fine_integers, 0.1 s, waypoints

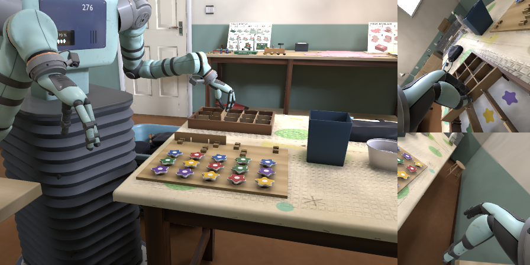R 419 -197 170, 0 0 -100, 100 0 0, 81, tips 13 -10 103, 18 89 104, 3 89 105. L 270 481 60, 7 9 -99, -89 -44 -10, 0, tips 14 -33 104, 20 -42 105, 3 -44 105. Base. Camera 936 -476 364, -61 73 -32, 77 64 0
41947,-19665,17049,-22220,-22200,34,8060,1263,-1027,10332,1783,8899,10428,339,8947,10526,27048,48121,5975,-25706,15965,-111,0,1392,-3311,10399,1980,-4244,10517,333,-4373,10472,0,0,0

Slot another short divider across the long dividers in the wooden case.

41935,-19704,17028,-22209,-22210,13,8060,1259,-1023,10334,1785,8896,10429,337,8945,10527,27005,48134,5808,-25924,15962,-580,0,1695,-5400,9454,1580,-2823,9812,390,-3654,10076,13,7,0
